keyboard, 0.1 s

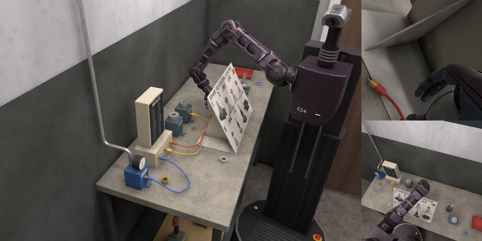R 161 791 1352, -9 95 -30, 99 6 -11, 26, tips 13 20 105, 19 59 105, 5 59 105, -8 34 56, -18 33 50. Base. Camera 878, 0 54 84, 100 -1 0

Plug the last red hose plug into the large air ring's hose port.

> d3 f5 w5 k1 e1 l1
